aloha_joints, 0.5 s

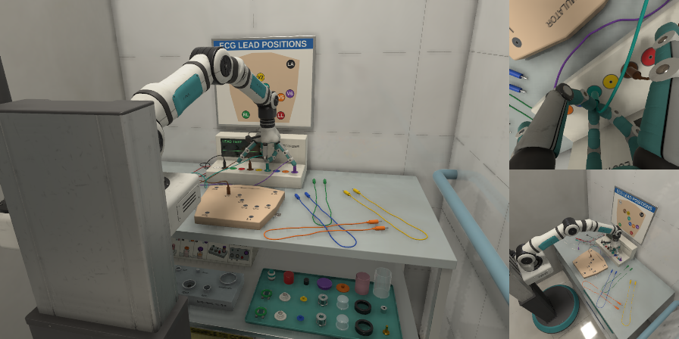R joints 13 62 56 0 62 -13, 750 -161 91, 0 0 -100, 100 -1 0, 1, tips 0 -9 133, 111 -36 130, 6 8 134, -4 5 133, -111 -36 131. Torso joints 753. Base. Camera -583 -430 570, 91 22 -35, 23 -97 -3
[0.230, 1.089, 0.969, 0.002, 1.081, -0.223, 0.01, 0.000, -0.009, 0.133, 0.111, -0.036, 0.130, 0.006, 0.008, 0.134, -0.004, 0.005, 0.133, -0.111, -0.036, 0.131, 0.753, 0.000, 0.000, 0.000]

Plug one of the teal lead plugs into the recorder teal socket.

[0.229, 1.124, 0.951, 0.002, 1.066, -0.221, 0.00, 0.000, 0.006, 0.120, 0.100, -0.032, 0.139, -0.003, -0.005, 0.122, 0.004, -0.005, 0.121, -0.100, -0.032, 0.140, 0.753, 0.000, 0.000, 0.000]
